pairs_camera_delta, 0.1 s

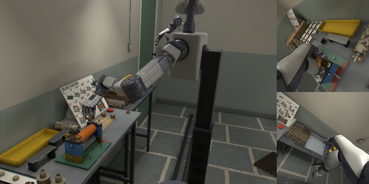R 202 -394 1882, -4 95 30, -91 -15 38, 96, tips 15 -12 123, 21 106 124, 4 106 125, -13 107 122, -28 104 102. L -279 144 1297, -3 95 30, 75 -18 64, 6, tips 3 -32 125, 26 -63 126, 6 -44 70, -10 -42 62, -22 -40 57. Base. Camera 701, 4 -95 -30

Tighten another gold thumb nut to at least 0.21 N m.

R: position x=+0 y=+0 z=+0 | L: position x=+0 y=+0 z=+0 rotation rx=+0.0 ry=+0.1 rz=+0.0 grip=-6 thumb thumb_x=-3 thumb_y=-3 thumb_z=-1 index index_x=+3 index_y=+3 index_z=-1 middle middle_x=+0 middle_y=+0 middle_z=+0 ring ring_x=+0 ring_y=+0 ring_z=+0 little little_x=+0 little_y=+0 little_z=+0 | base forward=+0 left=+0 turn_left=+0.0
